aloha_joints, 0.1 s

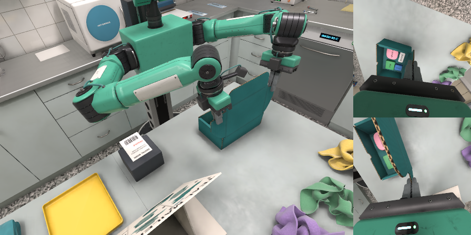R joints 100 30 -76 82 -82 99 -27, 662 -131 172, 8 17 -98, 99 -16 5, 2. L joints 103 31 -81 82 -79 96 -27, 661 130 173, 8 -17 -98, 99 16 5, 2. Torso joints 487. Camera 997 -460 625, -64 35 -68, 55 83 -10
[1.795, 0.540, -1.407, 1.438, -1.377, 1.679, -0.468, 0.02, 1.746, 0.531, -1.332, 1.432, -1.426, 1.723, -0.467, 0.02, 0.487]

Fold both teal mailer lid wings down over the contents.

[1.800, 0.548, -1.414, 1.466, -1.384, 1.666, -0.320, 0.00, 1.750, 0.539, -1.337, 1.459, -1.433, 1.714, -0.320, 0.00, 0.487]
